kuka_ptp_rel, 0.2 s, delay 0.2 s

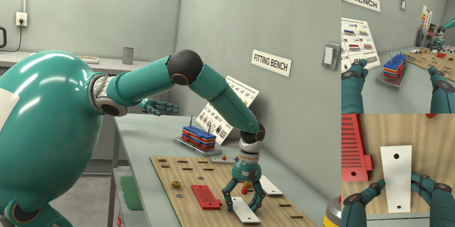R joints 75 129 -92 102 118 -50 17, 275 -631 26, 0 -1 -100, 82 -58 0, 53, tips 0 -36 146, 12 34 147, -12 34 147. L joints 92 59 -77 80 9 39 157, 621 19 129, 18 -98 -9, -98 -18 0, 126, tips 0 75 145, 12 -74 147, -12 -74 147. Torso joints 368. Base. Camera -782 -1230 583, 73 64 -24, 67 -73 11

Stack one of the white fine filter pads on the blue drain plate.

R: PTP_REL {A1 0.04, A2 0.22, A3 0.22, A4 0.05, A5 0.05, A6 -0.31, A7 -0.03}
R: GRIP(36.5)
